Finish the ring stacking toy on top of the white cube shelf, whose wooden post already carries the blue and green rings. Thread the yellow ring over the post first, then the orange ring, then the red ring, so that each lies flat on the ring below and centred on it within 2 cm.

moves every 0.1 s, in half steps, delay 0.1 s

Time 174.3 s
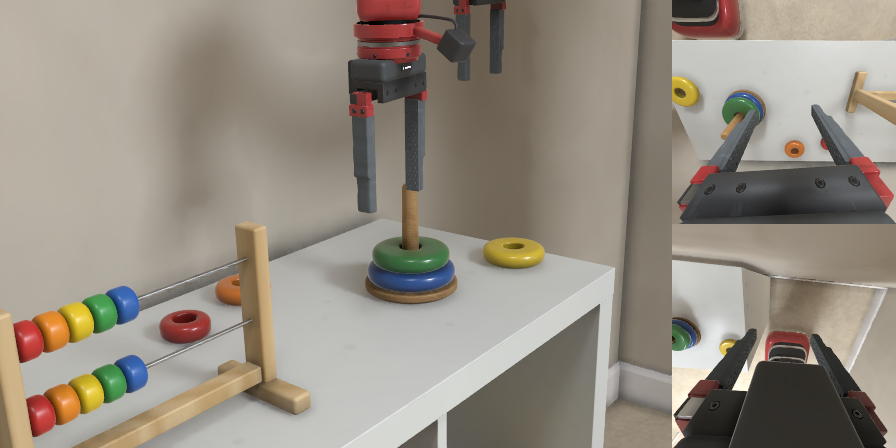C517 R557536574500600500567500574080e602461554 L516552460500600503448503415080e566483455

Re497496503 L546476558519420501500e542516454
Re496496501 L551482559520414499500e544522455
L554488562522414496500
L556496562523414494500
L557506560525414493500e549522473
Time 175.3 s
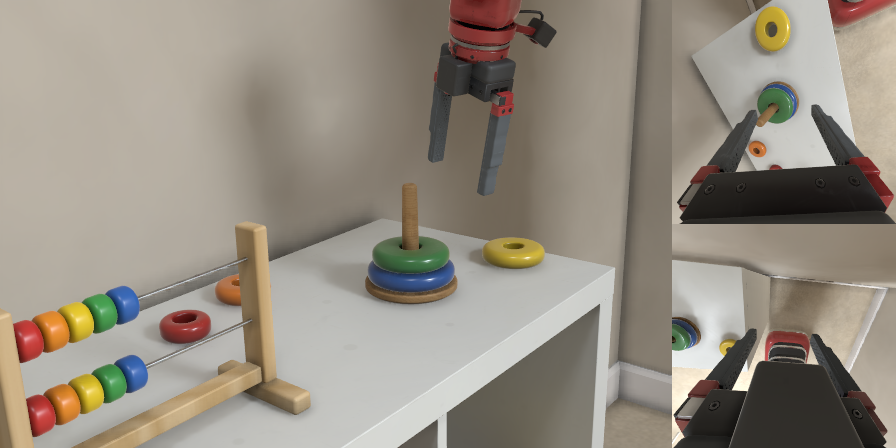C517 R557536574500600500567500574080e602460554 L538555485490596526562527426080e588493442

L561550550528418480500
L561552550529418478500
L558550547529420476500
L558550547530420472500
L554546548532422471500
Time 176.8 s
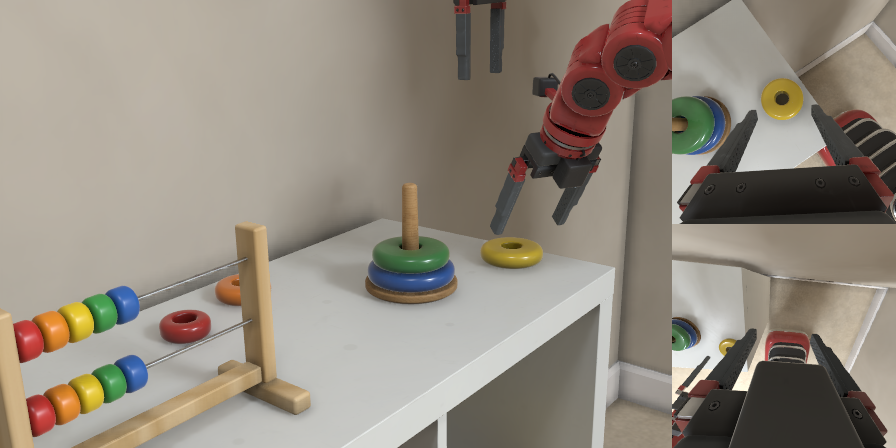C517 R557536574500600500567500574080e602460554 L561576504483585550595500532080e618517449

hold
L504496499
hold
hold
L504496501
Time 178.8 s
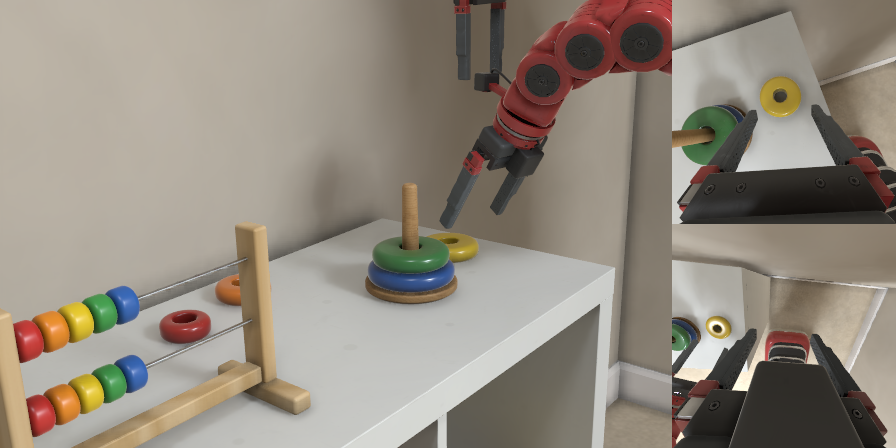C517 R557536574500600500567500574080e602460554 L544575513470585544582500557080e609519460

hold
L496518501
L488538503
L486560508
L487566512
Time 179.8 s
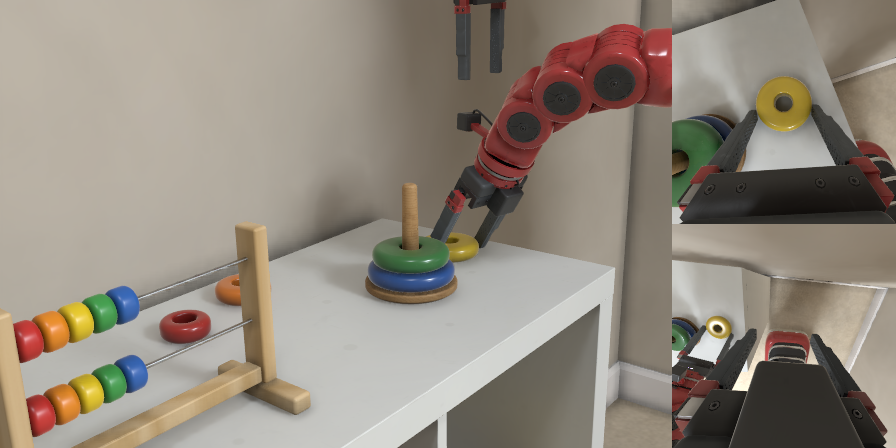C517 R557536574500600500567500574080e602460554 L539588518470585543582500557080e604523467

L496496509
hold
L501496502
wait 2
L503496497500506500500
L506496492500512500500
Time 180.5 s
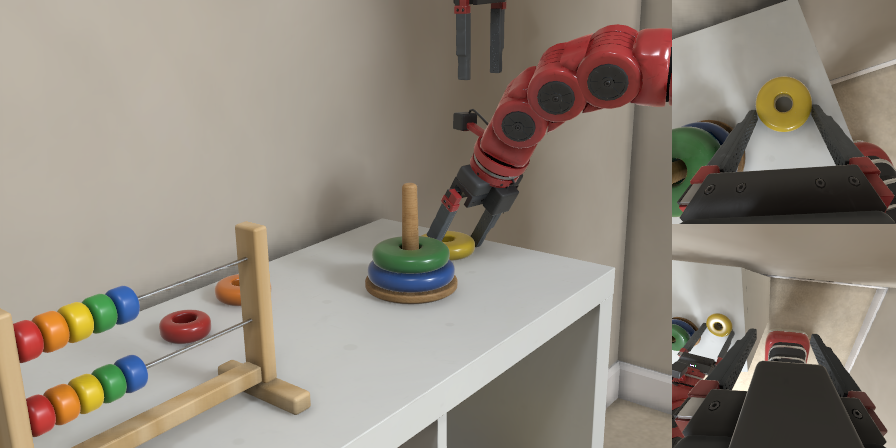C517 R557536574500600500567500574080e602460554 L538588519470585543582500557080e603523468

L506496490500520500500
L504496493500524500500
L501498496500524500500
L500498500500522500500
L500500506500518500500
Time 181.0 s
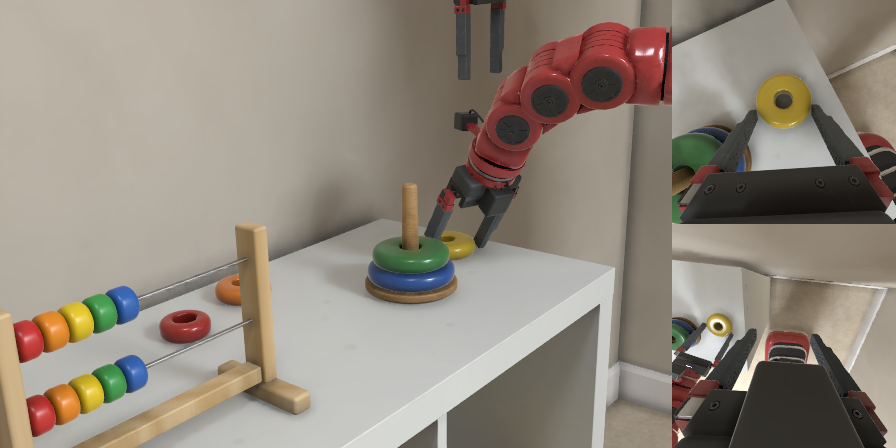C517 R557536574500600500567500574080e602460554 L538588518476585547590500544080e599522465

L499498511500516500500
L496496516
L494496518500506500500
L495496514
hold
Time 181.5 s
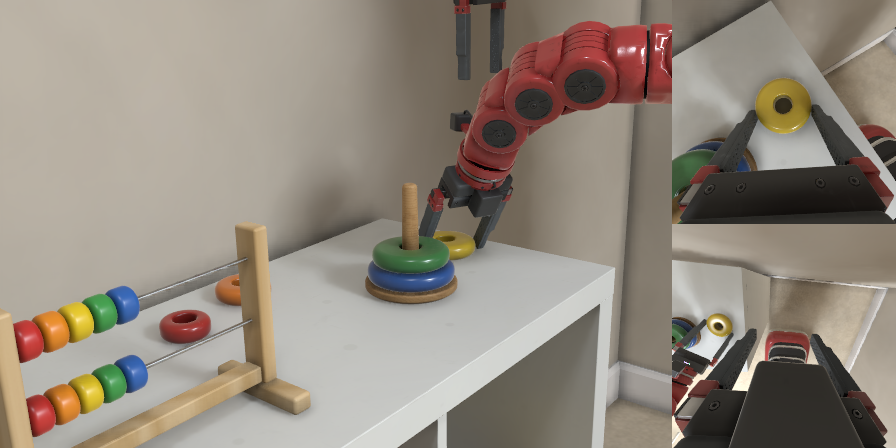C517 R557536574500600500567500574080e602460554 L537588520481585550593500536080e596521467

hold
hold
L502498499500500500460
L502498499500500500460
L502498499500500500460
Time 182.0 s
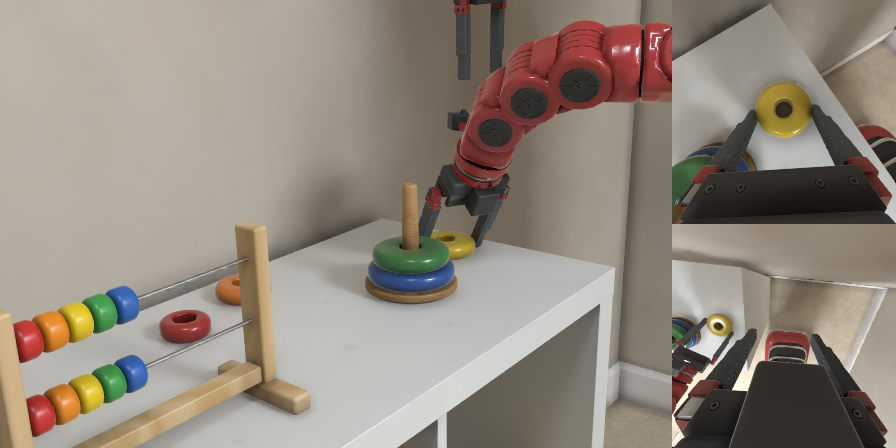C517 R557536574500600500567500574080e602460554 L537588521481585550593500536078e595521468

L502498501500500500490
L502498501500500500490
L502498501500500500490
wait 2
L502494499
L502476499
L502452499e495482487
L500422500e493474481
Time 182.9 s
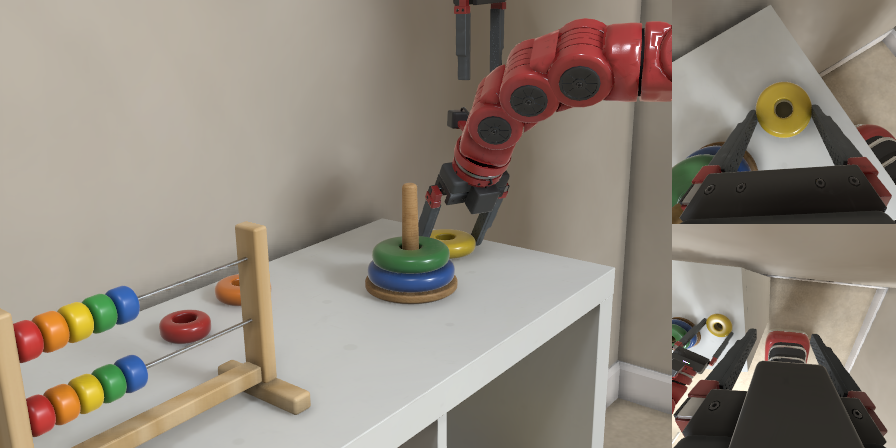C517 R557536574500600500567500574080e602460554 L537584521481585549593500536078e596520467

L502408501e489468482
L502414501
L502430501
L502458499
hold
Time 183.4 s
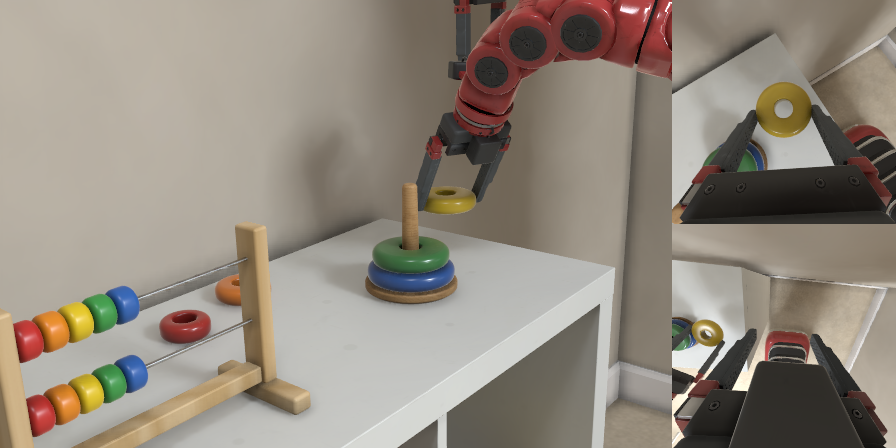C517 R557536574500600500567500574080e602460554 L537570521481585549593500536078e594515464

hold
hold
L500482494500498500500
L496466485500494500500
L488442470500490500500
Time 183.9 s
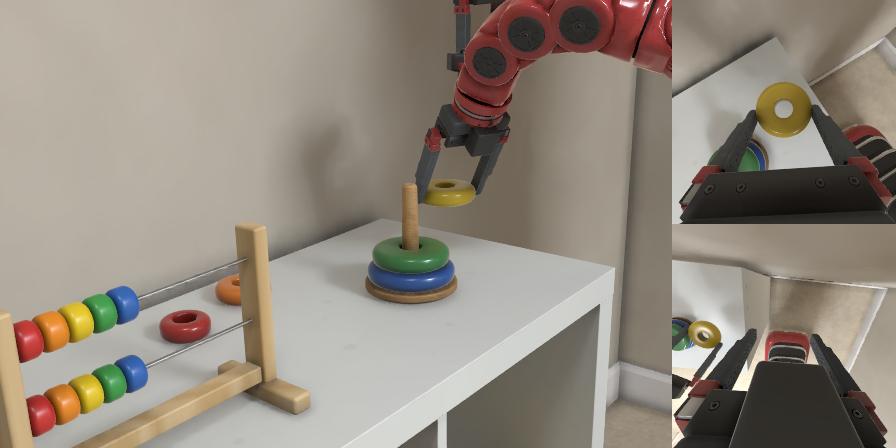C517 R557536574500600500567500574080e602460554 L537567519480585549593500538078e594514463

L483426457500486500500
L472418441501484502500
L468422426500482500500
L460436411500480500500e481468449
L460456401500480500500e481472445
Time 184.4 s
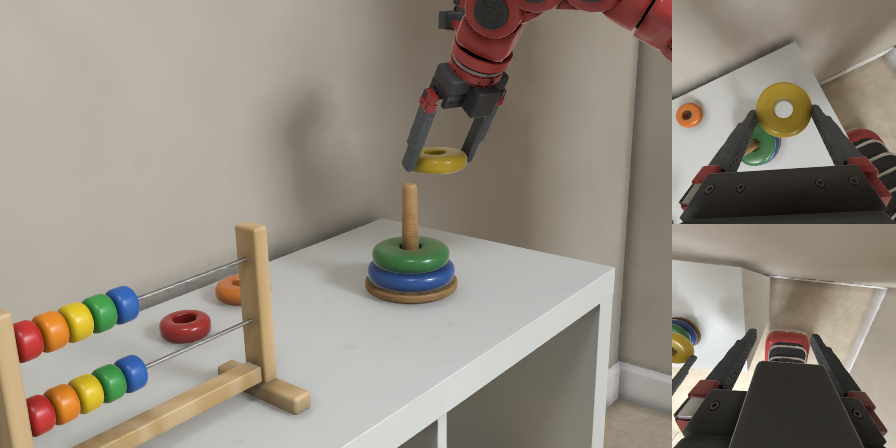C517 R557536574500600500567500574080e602460554 L531553508474585547588500548078e592508456

L462478402500482500500
L465488414500484500500
L472494433500486500500
L481496451498488501500
L491496473
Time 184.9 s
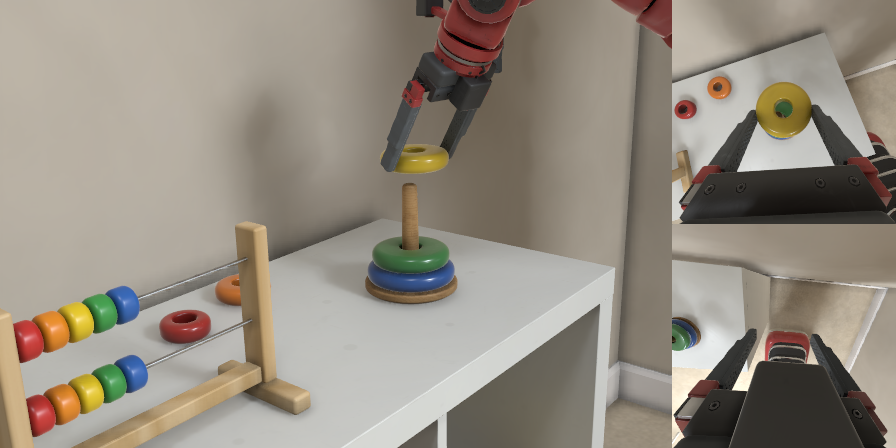C517 R557536574500600500567500574080e602460554 L523550491470585544582499558078e590505447

hold
L501496496
hold
hold
L502510499
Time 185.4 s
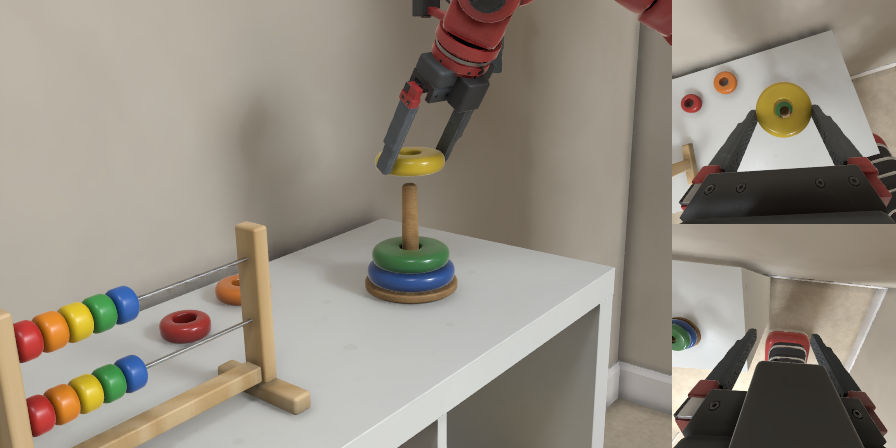C517 R557536574500600500567500574080e602460554 L523550489469585542581500559078e590505447

L502522499
L502534499
L502538499
L502548499
L502556499501500502500
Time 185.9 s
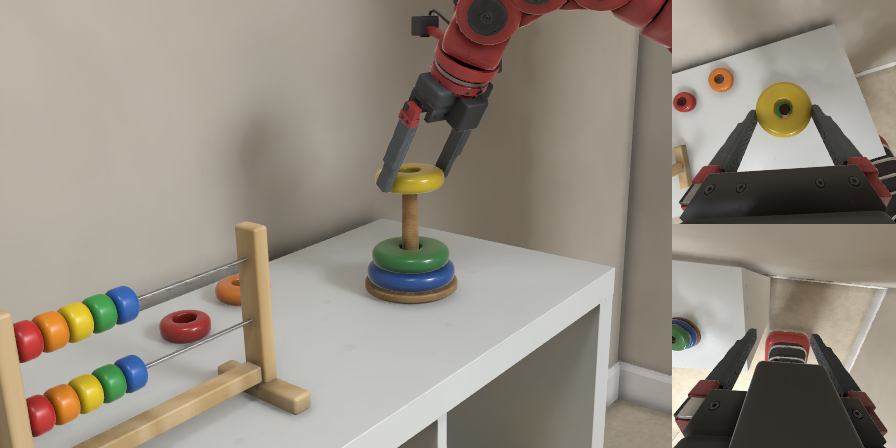C517 R557536574500600500567500574080e602460554 L523558489470585543581499559078e591508448

L502564499
L504566499
L504556499
L504544499
L504534499
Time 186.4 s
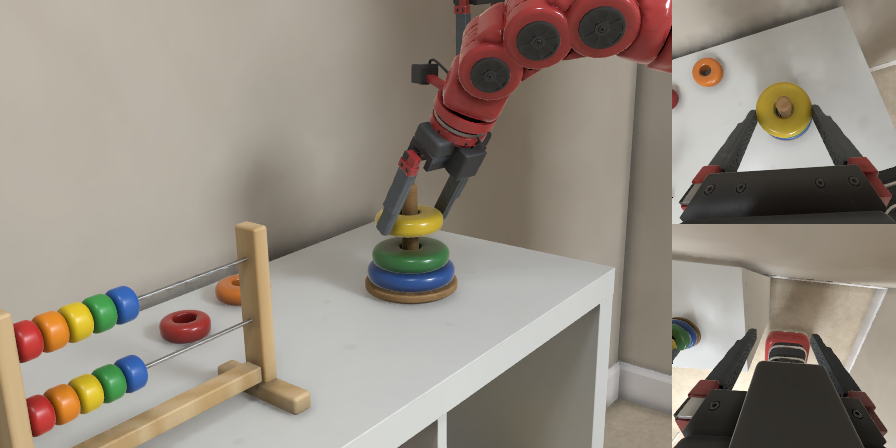C517 R557536574500600500567500574080e602460554 L522571489469585543581500558078e593513450

L502526499
L502514501
L504506501500500500514
hold
hold
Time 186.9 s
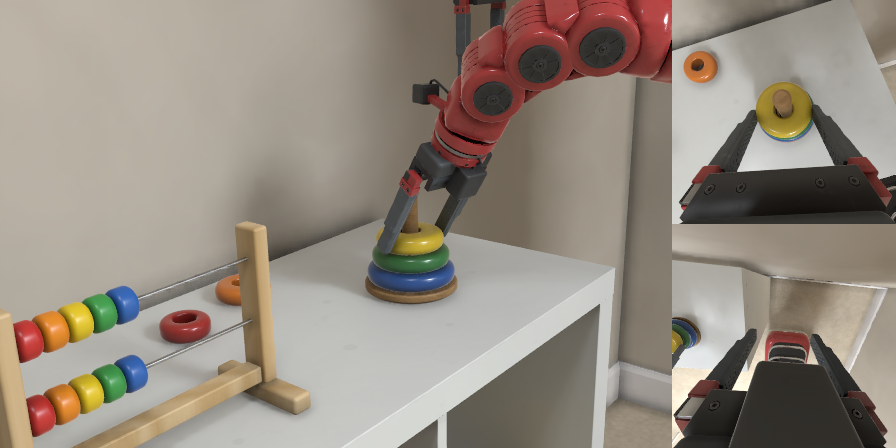C517 R557536574500600500567500574080e602460554 L522574489469585543581500559079e593514451

hold
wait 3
L508478492
L512456482500498500500
L508422477501494502500e506472469
L501398481501492502500e498460469
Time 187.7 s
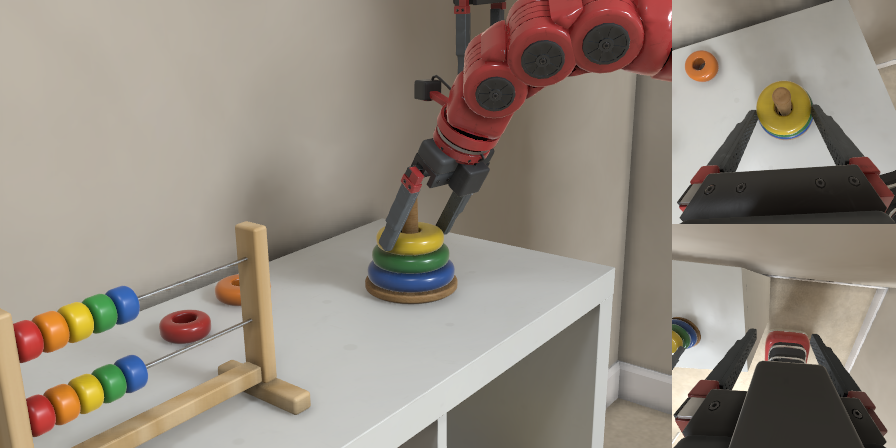C517 R557536574500600500567500574080e602460554 L524570487469585543581500559080e595512448

L482382488502488501500
L459382494505482503500
L419410500507472504500
L389444504508466506500
L369478505508462508500
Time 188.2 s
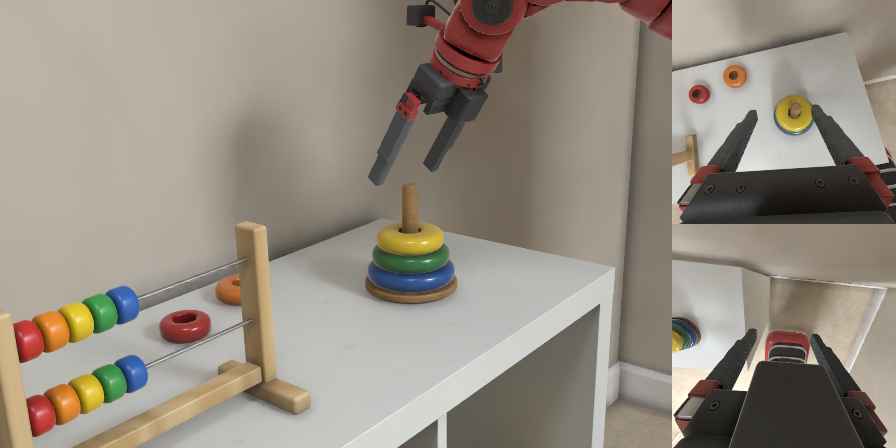C517 R557536574500600500567500574080e602460554 L515549485461583540572500569080e587504447

L363500507509460510500
L362514503507460513500
L367522504505460513500
L375522504504462514500
L389522502502464514500
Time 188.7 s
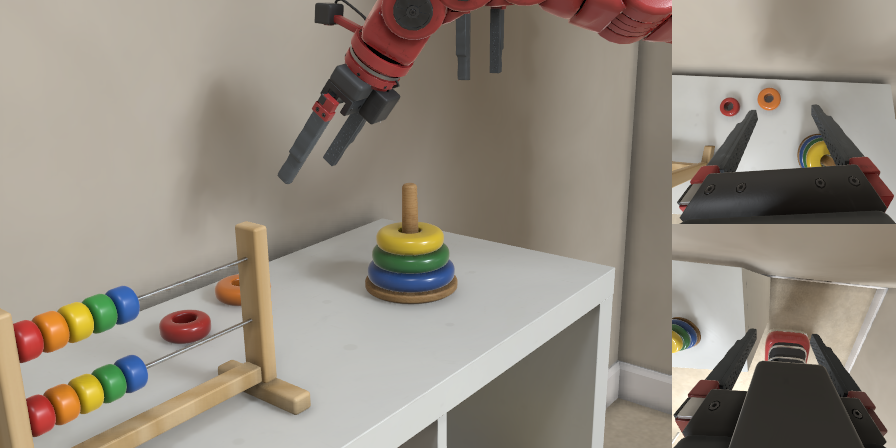C517 R557536574500600500567500574080e602460554 L484552486446578532549498587080e571502459

L412514502501470512500
L438508500501476510500
L465500501
L487500499
hold
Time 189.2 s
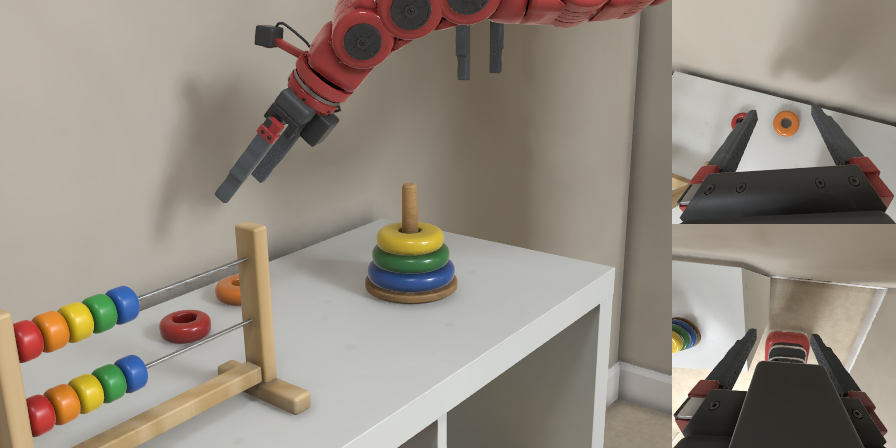C517 R557536574500600500567500574080e602460554 L471555487438575525536499593080e563499467

L502496499499498502500
hold
hold
L502498499
R504508499e499510502 L502506499e493506504
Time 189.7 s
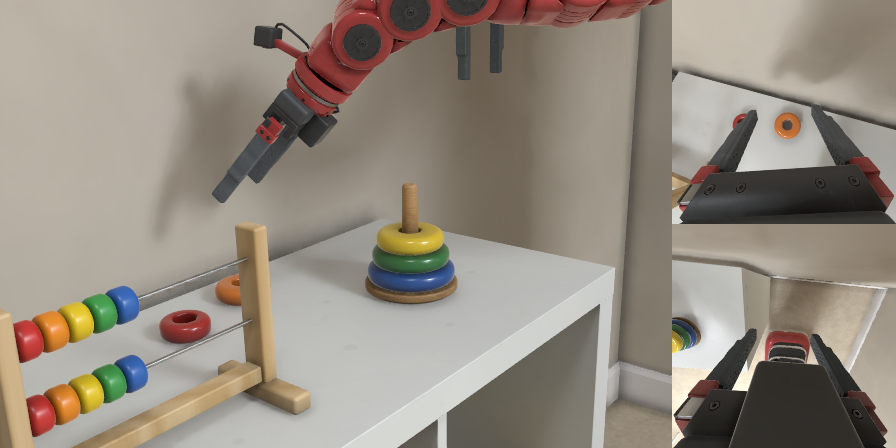C517 R557536574500600500567500574080e602460554 L470555487437574523535500594080e563499468

R504522499e499526502 L502520499e495520505
R504542499e499546502 L502540501e495540503
R502556501e497554503 L502556499e495552505
R502566499e497560503 L502566499e496560507
R504564499e497560503 L504564501e495560505
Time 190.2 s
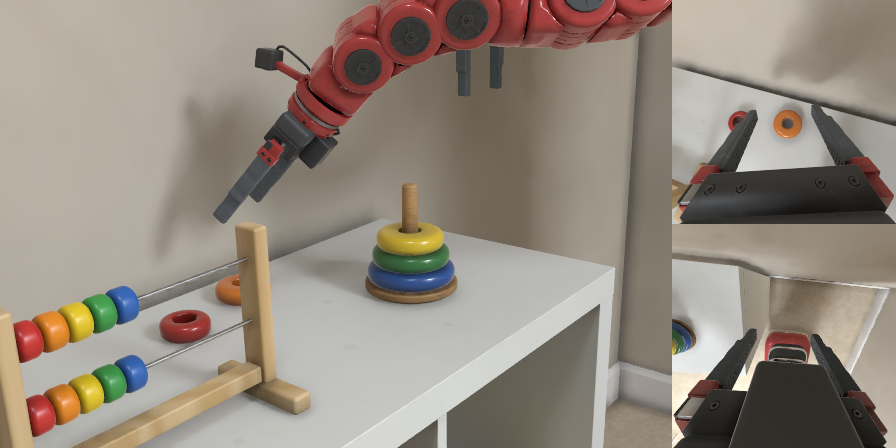C517 R557545574500600500567500574080e602469554 L470564487437574523535500594080e563507468

R504562499e498558501 L504560501e497560505
R504552501e498554501 L502550501e497556503
R504538499e498546501 L502538501e496550501
R504520499
hold
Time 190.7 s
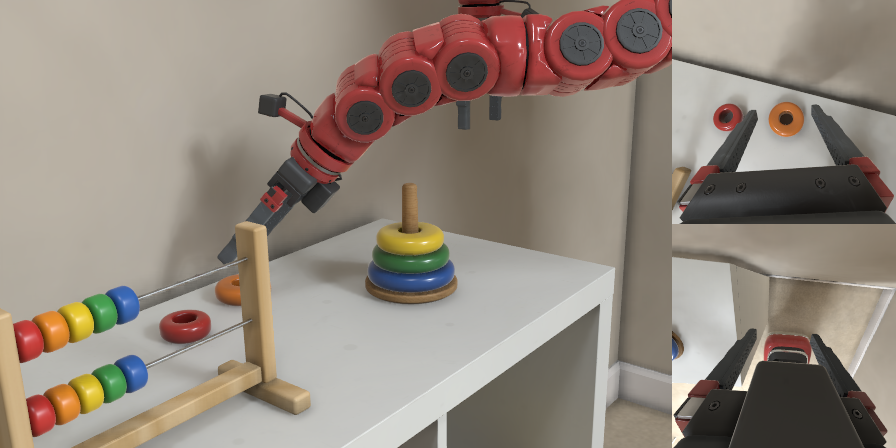C517 R557556574500600500567500574080e602481554 L470575487437574523535500594080e563519468

hold
hold
hold
L502500499
L501512502
L497528503
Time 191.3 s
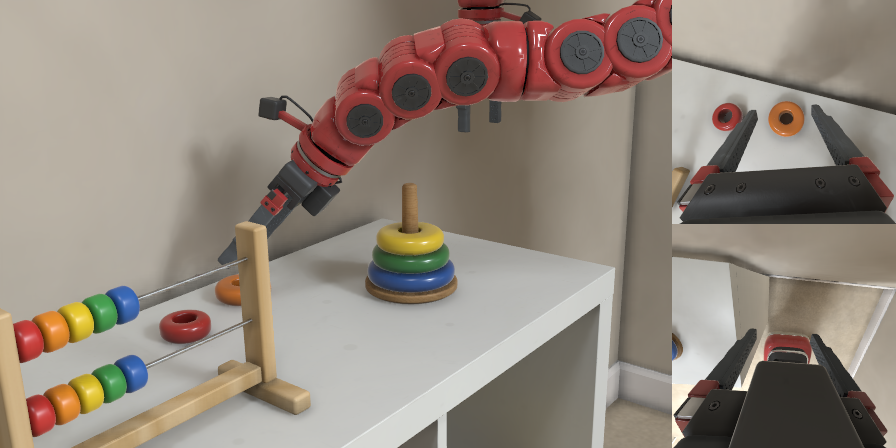C517 R557556574500600500567500574080e602481554 L470575487437574523535500594080e563519468

L495540505
L495546503
L496542501
L500538500
L502528499
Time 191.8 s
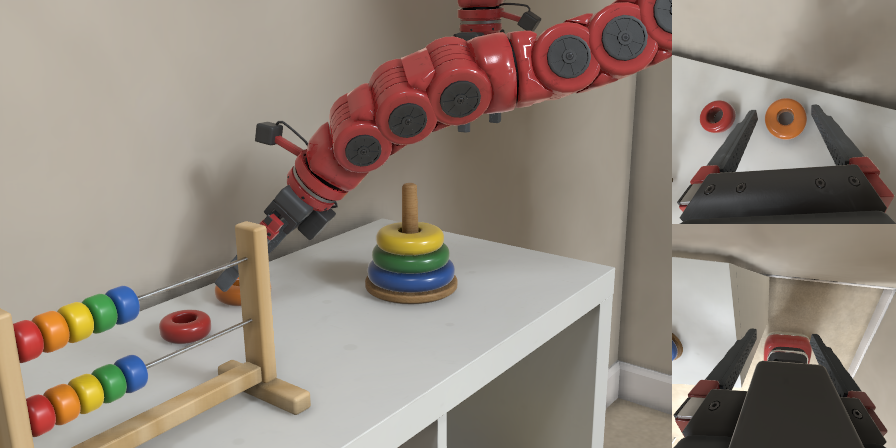C517 R557556574500600500567500574080e602481554 L469584488437574524535499594080e560520471

L502518499
L504510501
L504504499
hold
hold
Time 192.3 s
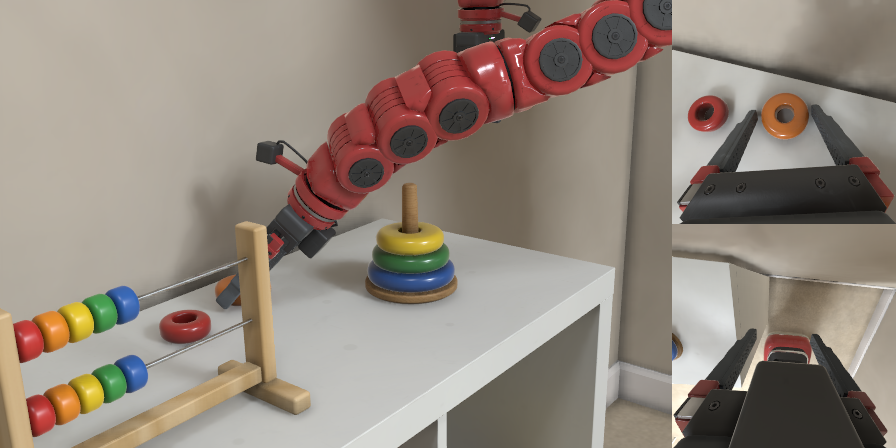C517 R557556574500600500567500574080e602481554 L469588488437574524535500594080e559520471

hold
L502496501500500500460
L502496501500500500460
L502496499500500500460
L502496499500500500460
L502498499500500500490
L502498499500500500490
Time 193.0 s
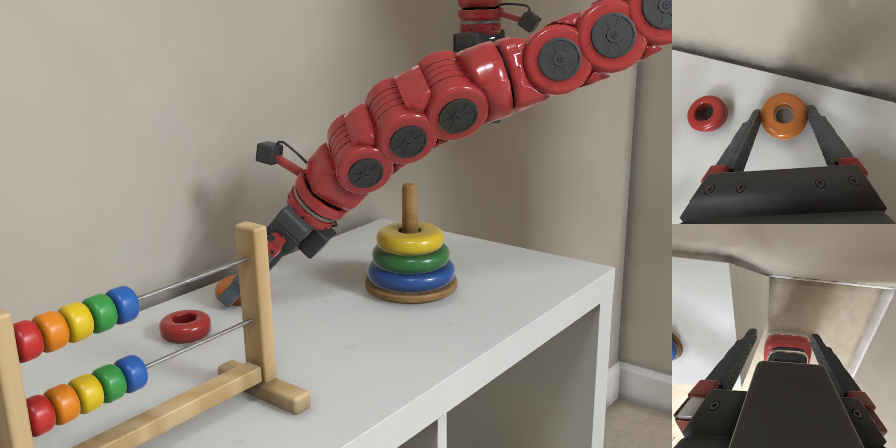C517 R557556574500600500567500574080e602481554 L468588488437574524535500594066e559519471

L504498499500500500490
hold
hold
hold
L504486499
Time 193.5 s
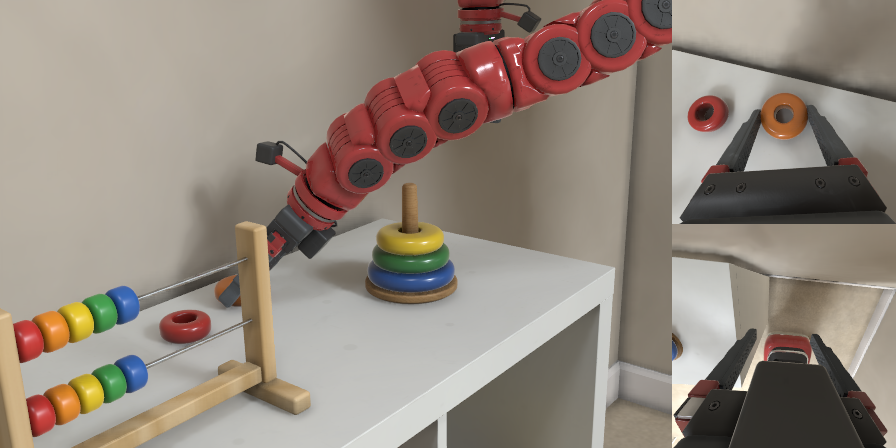C517 R557556574500600500567500574080e602481554 L468588488437574524535500594066e559519471

L504464501
L504436501
L509412504
L513404503
L517420502
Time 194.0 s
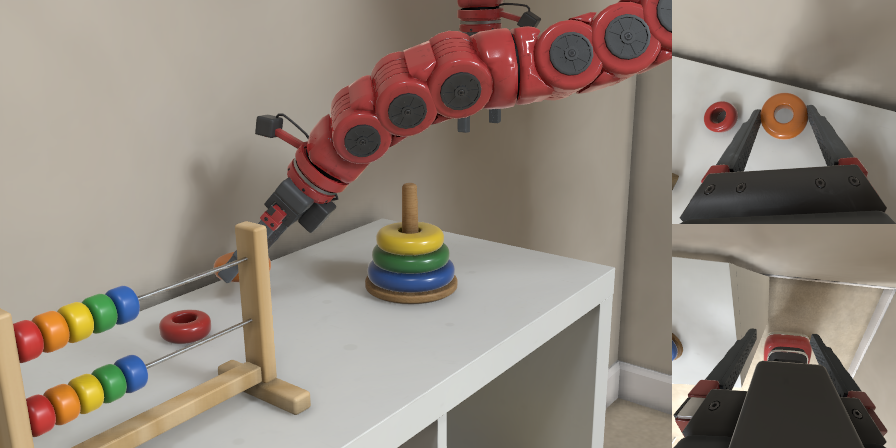C517 R557556574500600500567500574080e602481554 L470576487437574523534500594066e563519469

L514444505
L506468500
L504488501500500500500
hold
hold
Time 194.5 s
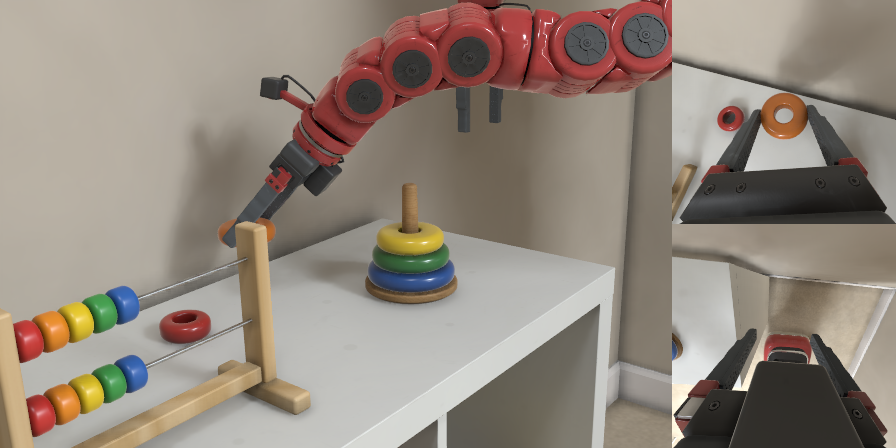C517 R557556574500600500567500574080e602481554 L471569488437574523535500594066e564518467

hold
L511484501500508500500
L521472503500514500500
L536452505500526500500
L550440508502534499500
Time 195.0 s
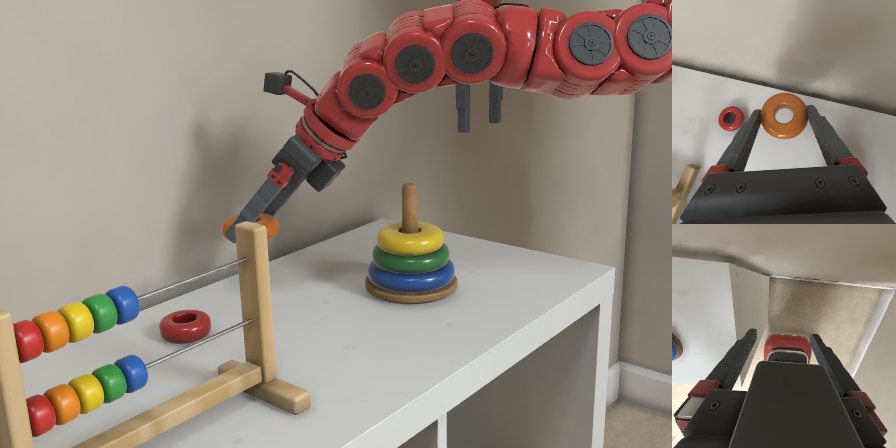C517 R557556574500600500567500574080e602481554 L474566488439574527540501591066e566518464

L564434506502542499500
L570430508502546499500
L583438507502548499500
L595448508502548499500
L605460508502548499500
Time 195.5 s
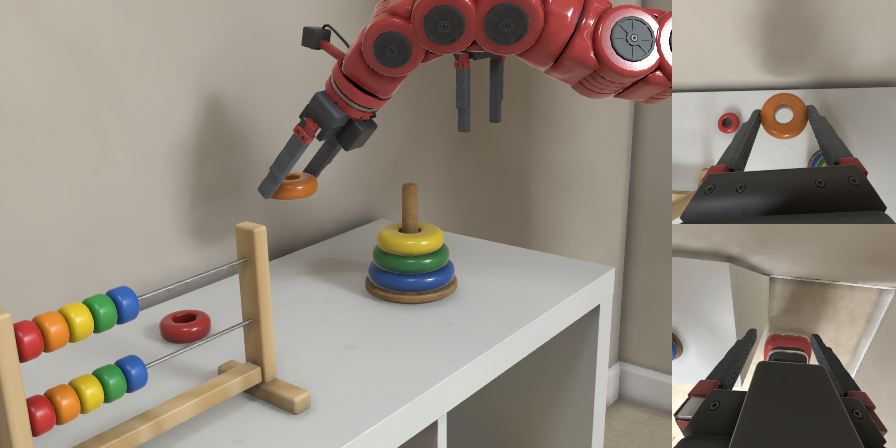C517 R557556574501600500567500574080e602481554 L489554489449574544566501575066e571516452

L614470507501548498500
L613476506501548498500
L611484506501546498500e532504456
L603492506501544498500
L590498505501540498500
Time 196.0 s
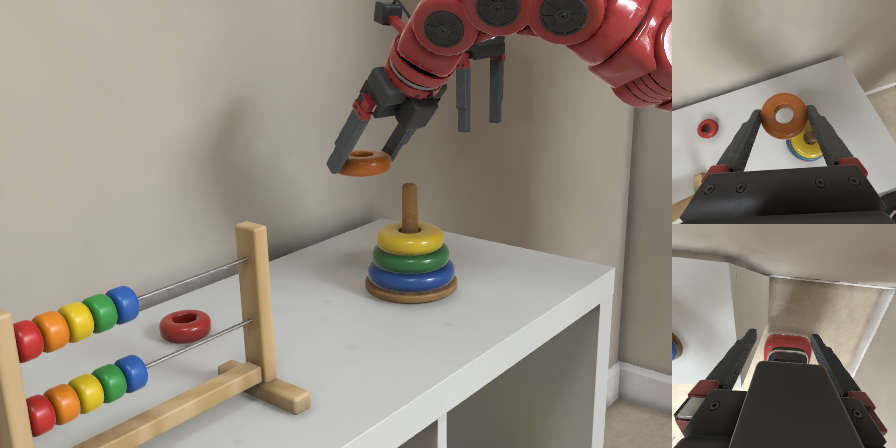C517 R557556574500600500567500574080e602481554 L511550491466574558586501551066e580518443

L571498504499532498500e520496472
L552496503500524500500e510492477
L532496502500514500500
hold
hold
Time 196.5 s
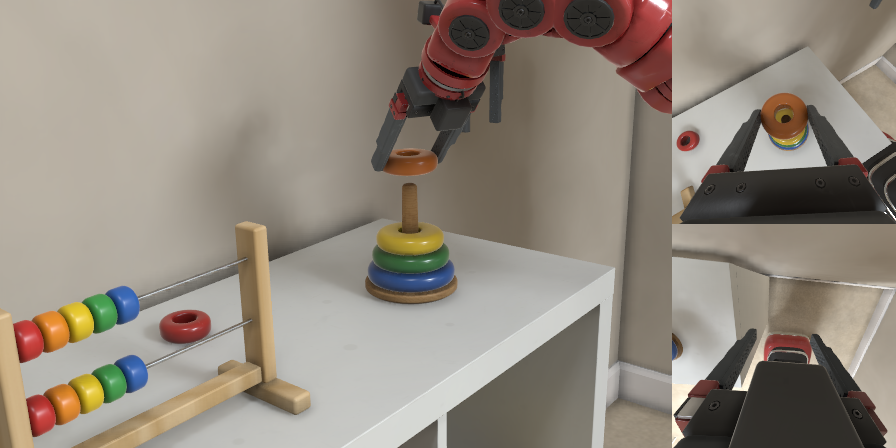C517 R557556574500600500567500574080e602481554 L522550491476574562593500536066e583517439

hold
L506508500
L513520501
L513532501
L508538500
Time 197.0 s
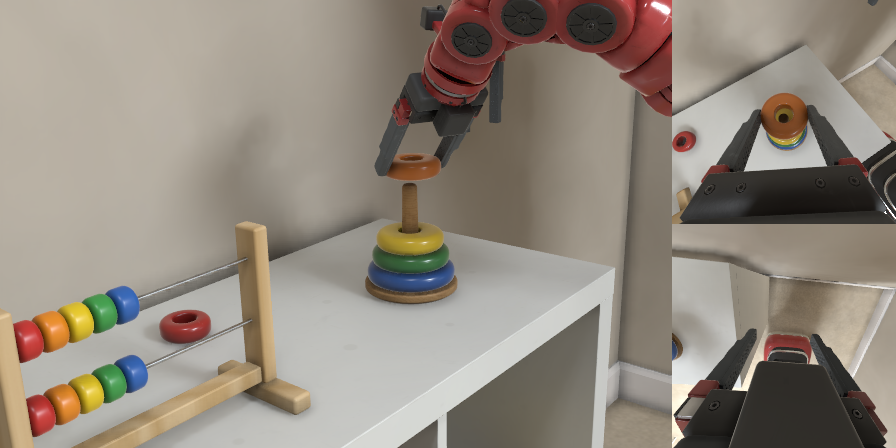C517 R557556574500600500567500574080e602481554 L523554491476574562593500536066e585519439

L504548501
L504560499
L504574499
L502574501
L502564501
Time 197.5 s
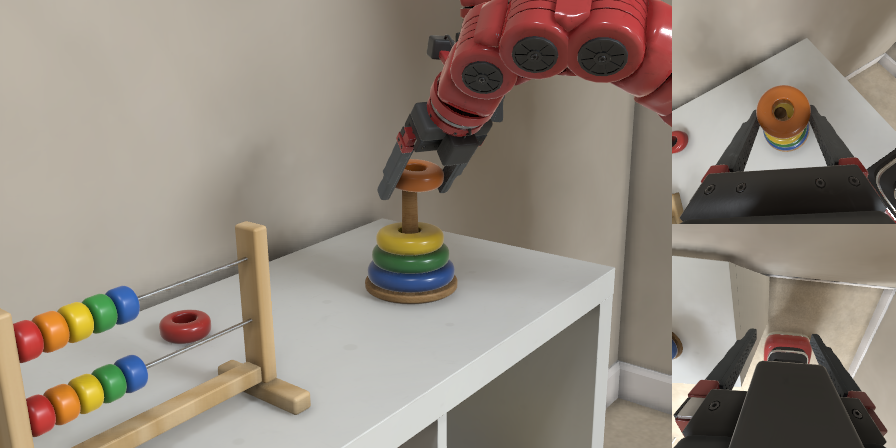C517 R557556574500600500567500574080e602481554 L523564491476574563593500536066e587524441

L504532501
L508514498
L508504498500500500514
hold
hold
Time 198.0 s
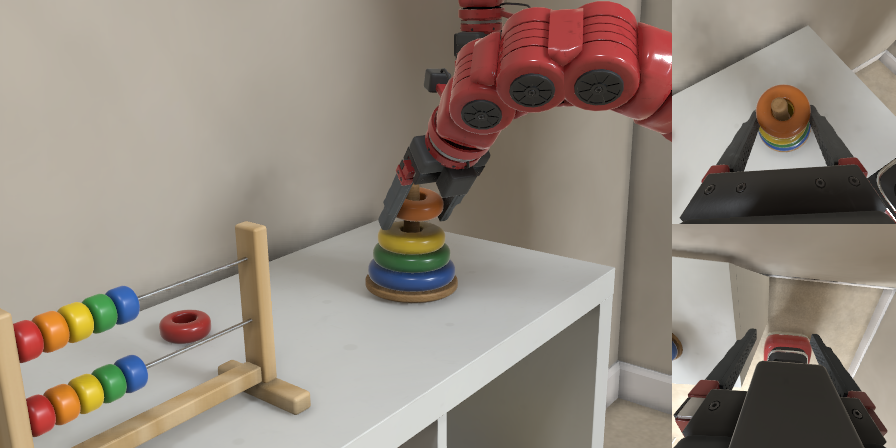C517 R557556574500600500567500574080e602481554 L523569491476574563593500536072e588526442

hold
hold
hold
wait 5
L505480488
L505460478501496502500
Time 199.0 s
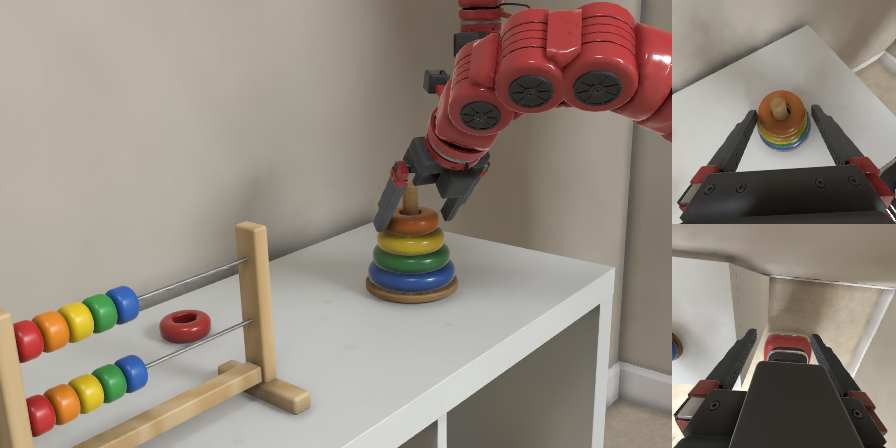C517 R557556574500600500567500574080e602481554 L523569491476574563593500536080e588526441

L501428471501492502500
L489404472501484502500
L463396470502476501500
L440406468504466501500
L416436464507462502500
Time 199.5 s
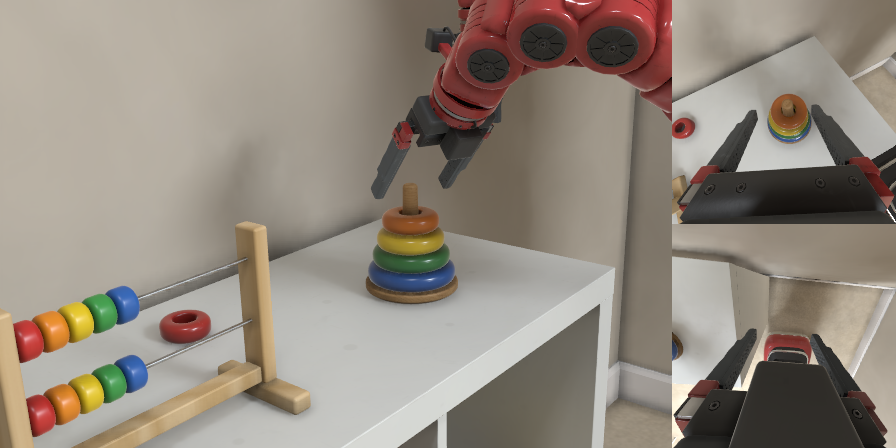C517 R557556574500600500567500574080e602481554 L520553485469574560589501545080e586518437

L404462463507458504500
L392484460508456506500
L390496459506454509500e471492514
L389506457506452507500
L387508455504452509500
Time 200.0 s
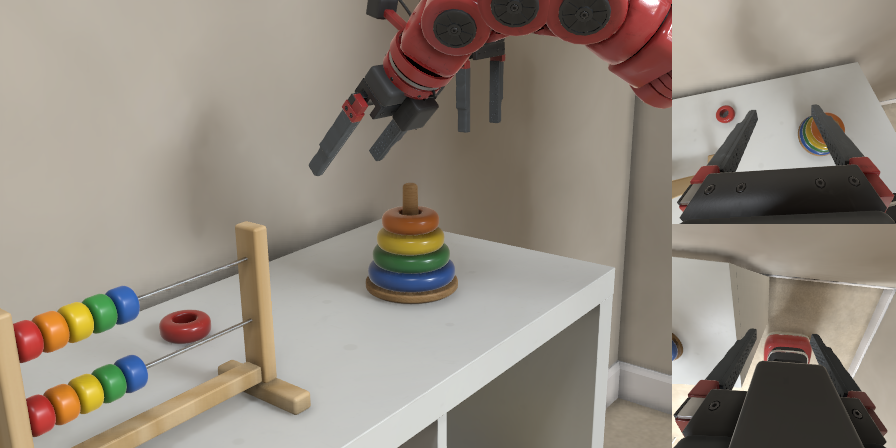C517 R557556574500600500567500574080e602481554 L498547477451570552572499570080e578515438

L385514454504452509500
L383518454503452512500
L385524454501452510500
L388524453501452510500
L400518456499454511500
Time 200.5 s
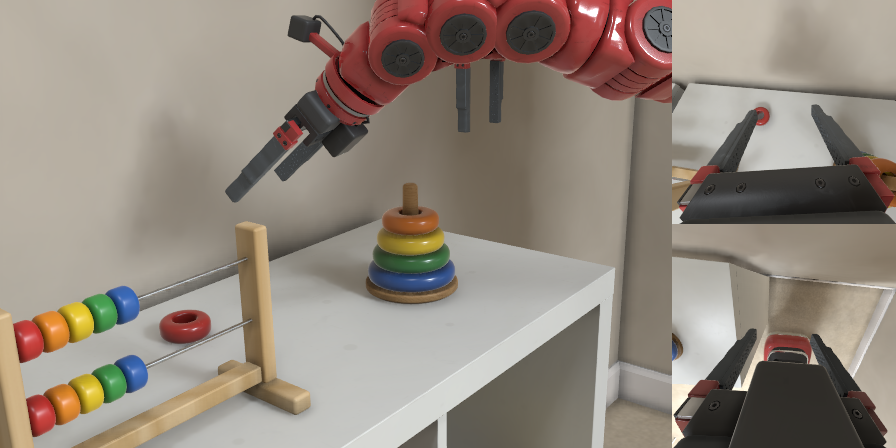C517 R557556574500600500567500574080e602481554 L473551468433565535546498589080e567513447

L415514460500458508500
L436510469498466509500
L457506478498474507500
L478504487
hold
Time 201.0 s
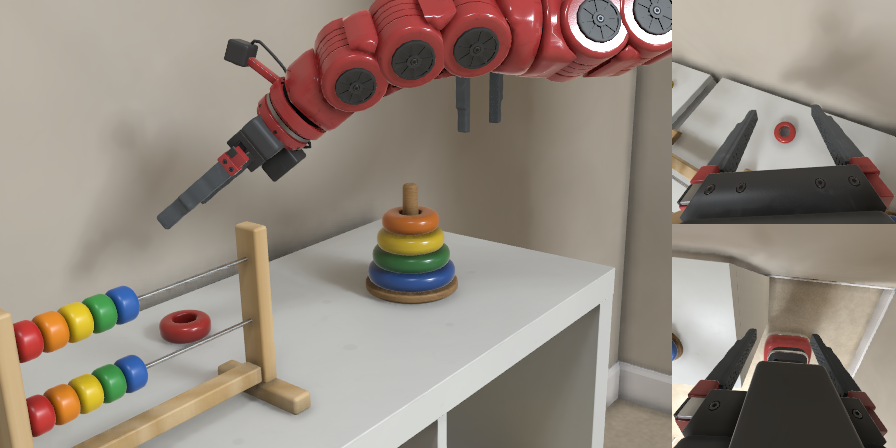C517 R557556574500600500567500574080e602481554 L458555461424562519523499597080e560511455

hold
hold
hold
R502502501 L502500501
R502514501e496510501 L502512501e495512505
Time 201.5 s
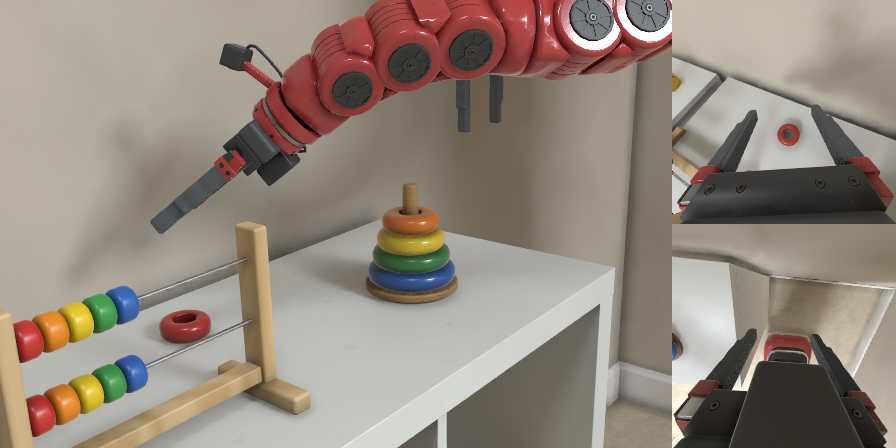C517 R557556574500600500567500574080e602481554 L457555461423561516521500598080e560511455

R504532499e496530501 L502530501e495530505
R504550499e498548499 L502550501e495546505
R504562499e496556501 L502562501e495556505
R502558499e496554501 L504560499e495554503
R504556501e496552501 L504554499e497554503
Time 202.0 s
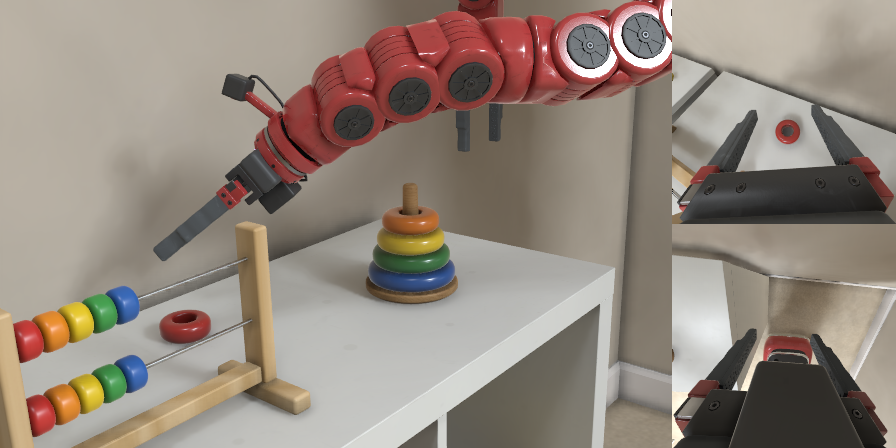C517 R557568574500600500567500574080e602490554 L457566461423561516521500598080e559520456

R504552501e498552501 L504550499e497552503
R504548499e498552501 L504546501e497554503
R504536499e498546501 L502536501e496546501
R504520499 Le496528501
L502504499
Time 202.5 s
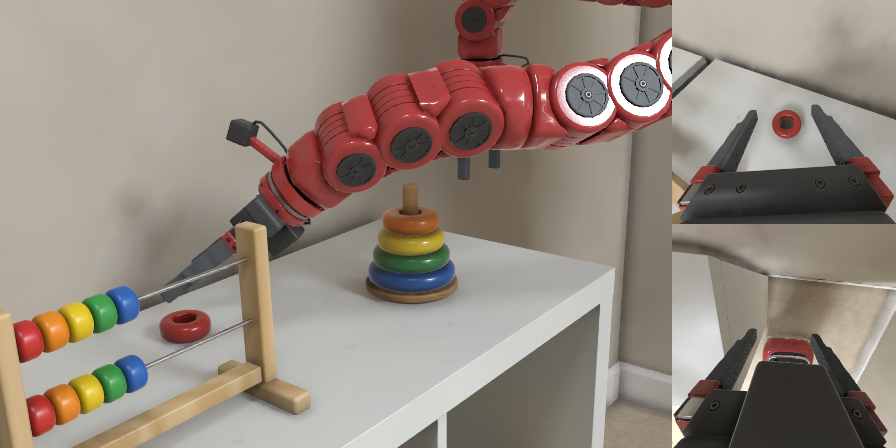C517 R557576574500600500567500574080e602501554 L457575461423561516521500598080e560530456

hold
hold
hold
L502500501
L499512502
L495526503
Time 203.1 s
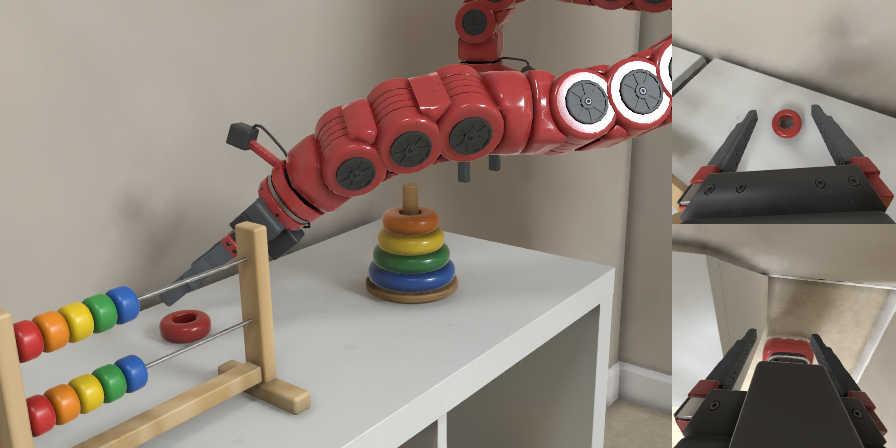C517 R557576574500600500567500574080e602501554 L457575461423561516521500598080e559531456

L493540504
L492546502
L496544501500500500500
L499540498
L502528501
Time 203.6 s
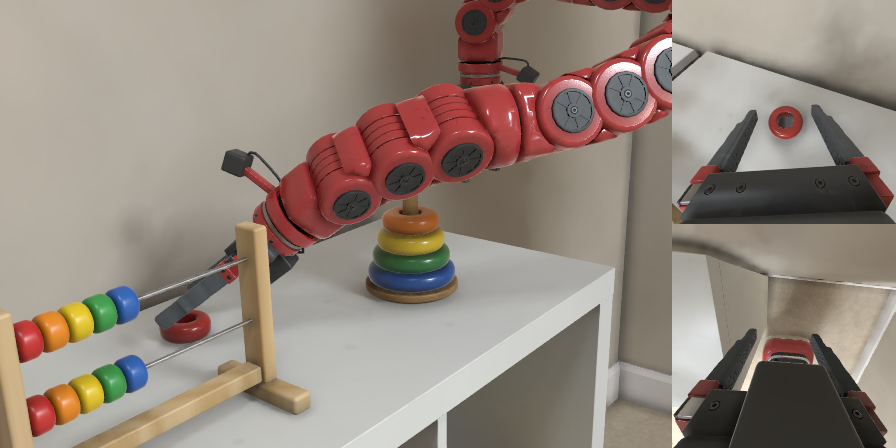C517 R557576574500600500567500574080e602501554 L455584461423562517521500598080e556532458

L502518499
hold
hold
L504498499
hold
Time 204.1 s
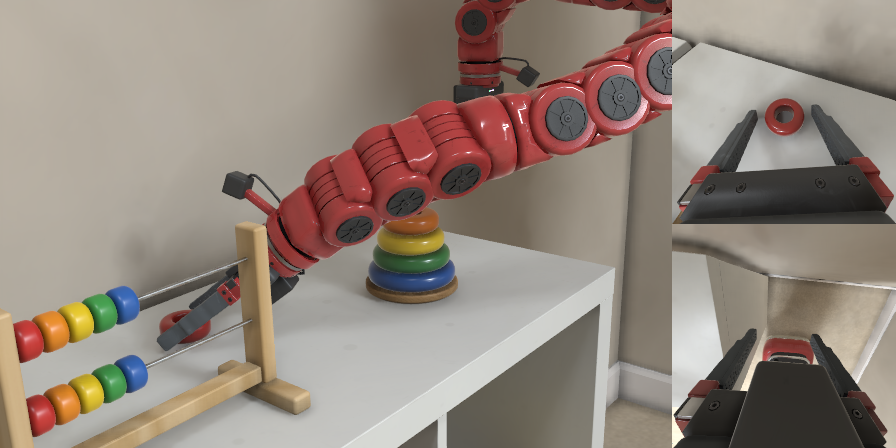C517 R557576574500600500567500574080e602501554 L455588461423561517521500598080e556533458

hold
L502496501500500500460
L502496499500500500460
L502496499500500500460
hold
L504496501500500500460
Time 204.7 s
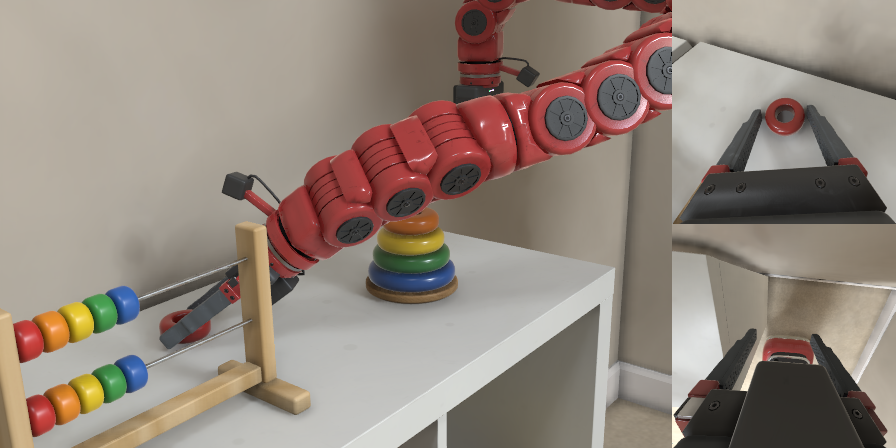C517 R557576574500600500567500574080e602501554 L455588461423562517521500598055e555533458

L504496501500500500460
L502496501500500500490
L502496499500500500490
L502496499500500500490
hold
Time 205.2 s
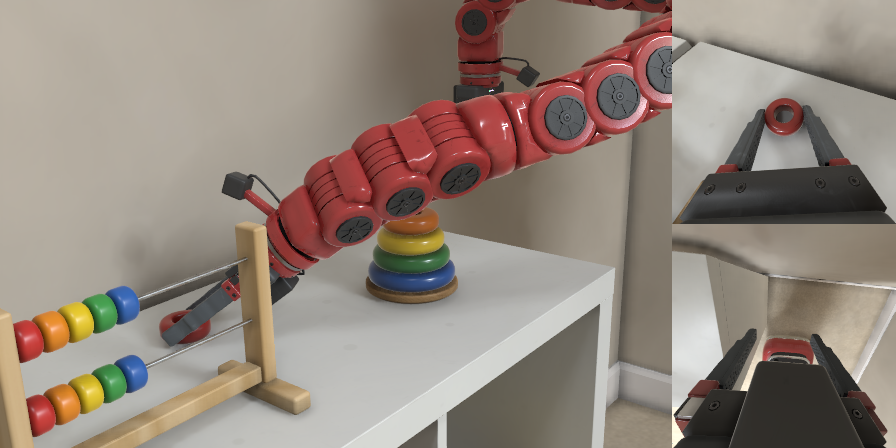C517 R557576574500600500567500574080e602501554 L455588461423562517521500598054e555532458

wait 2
L504488501
L504474501
L507454502
L510434506
L516424506
L520422511
